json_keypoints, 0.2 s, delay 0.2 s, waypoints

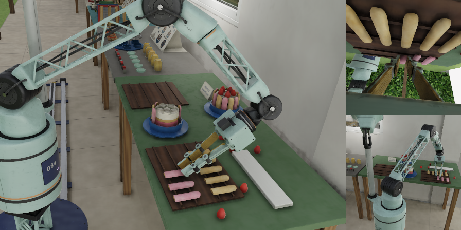R 716 -78 50, -67 -42 -62, 53 -85 0, 25. Base. Camera 837 -995 743, -17 86 -47, 97 23 7
{"arm": {"points": [795.8, -28.1, 124.5, 703.9, -59.1, 50.3, 727.9, -97.5, 50.5]}, "base": [0.0, 0.0, 0.000]}

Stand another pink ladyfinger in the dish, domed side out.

{"arm": {"points": [795.8, -3.8, 168.0, 710.8, -38.1, 87.7, 731.1, -75.0, 93.2]}, "base": [0.0, -0.2, 0.001]}
